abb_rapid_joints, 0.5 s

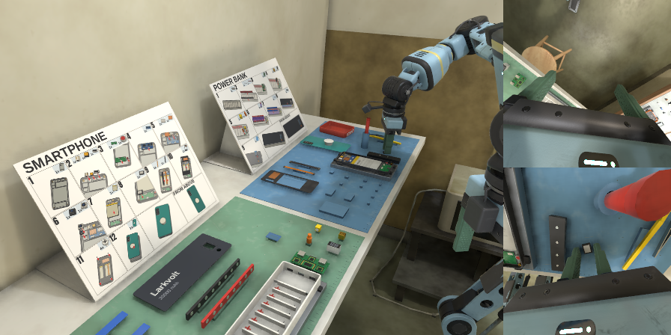R joints 59 94 -69 126 -107 63 34, 293 -449 841, 0 0 -100, 4 -100 0, 25. L joints 124 93 -90 138 -80 100 -119, 290 389 1041, 0 0 -100, -25 97 0, 110. Torso joints 454. Base. Camera 530 855 1418, 15 -87 -46, -98 -17 0
T_ROB_R: MoveAbsJ [59.1,94.3,-69.4,126.0,-106.6,63.1,34.3], vmax, fine, tool0;
T_ROB_R: g_MoveTo 25.0;
T_ROB_L: MoveAbsJ [124.1,93.1,-89.8,138.3,-80.3,99.6,-119.2], vmax, fine, tool0;
T_ROB_L: g_MoveTo 110.0;
Set_torso [453.7];
Set_base [0.0,0.0,0.0];

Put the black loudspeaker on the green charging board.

T_ROB_R: MoveAbsJ [58.5,93.7,-69.8,125.5,-107.5,62.4,34.6], vmax, fine, tool0;
Set_base [0.0,-0.1,0.0];
